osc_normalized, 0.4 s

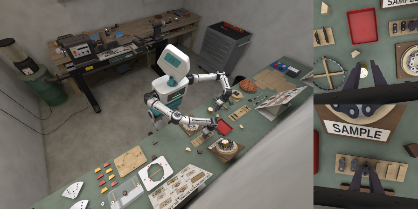R 537 76 892, 0 0 -100, 1 -100 0, 20. L 423 314 1007, -1 0 -100, 1 -100 0, 32. Base. Camera 757 -598 2095, -52 32 -79, 54 84 -1

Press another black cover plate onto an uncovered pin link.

[-0.026, -0.002, 0.262, 0.001, -0.003, -0.027, 1.00, 0.000, 0.000, 0.000, 0.000, 0.000, 0.000, 0.50, 0.000, 0.000, 0.000]
